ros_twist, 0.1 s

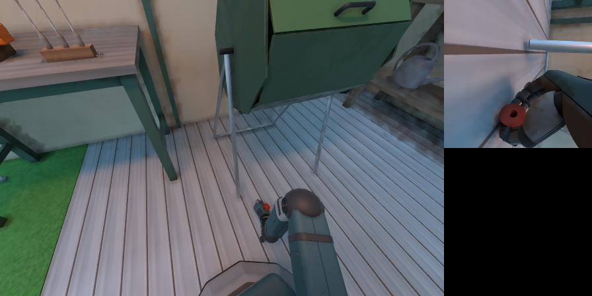R 358 438 24, 69 14 -71, -19 98 0, 35, tips 15 20 124, 21 71 126, 4 69 125. Base. Head 63 49. Camera -25 243 958, 30 59 -75, 89 -45 0

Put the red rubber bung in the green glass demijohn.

twist: {linear: {x: 0.000, y: 0.000, z: 0.027}, angular: {x: 0.00, y: 0.00, z: 0.00}}
gripper: {position: 0.021}
thumb: {thumb_x: 0.000, thumb_y: 0.000, thumb_z: 0.000}
index: {index_x: 0.000, index_y: 0.000, index_z: 0.000}
middle: {middle_x: 0.000, middle_y: 0.000, middle_z: 0.000}
cmd_vel: {linear: {x: 0.000, y: 0.000}, angular: {z: 0.00}}
head: {pan: 0.00, tilt: 0.00}
